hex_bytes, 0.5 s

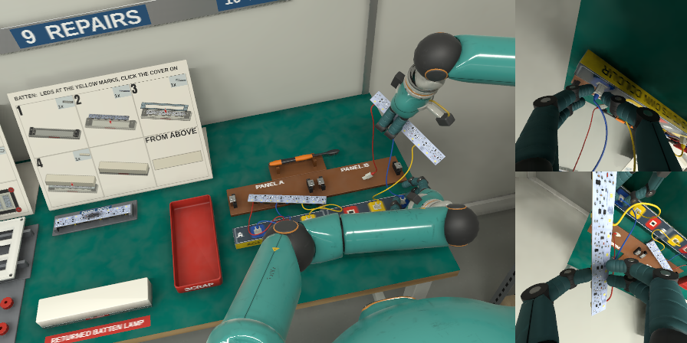R 213 683 684, -8 93 36, -72 19 -67, 16, tips 0 -19 129, 12 14 131, -12 15 131. L 231 870 626, -20 64 74, -76 37 -53, 15, tips 0 8 143, 12 -18 144, -12 -31 147. Base. Camera 910, -8 76 64, 99 10 0

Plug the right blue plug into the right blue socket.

7D28E079A89E80871CFDF800800800800800800800800800895855656800800800A9F8008F182880079082480081E800800800800
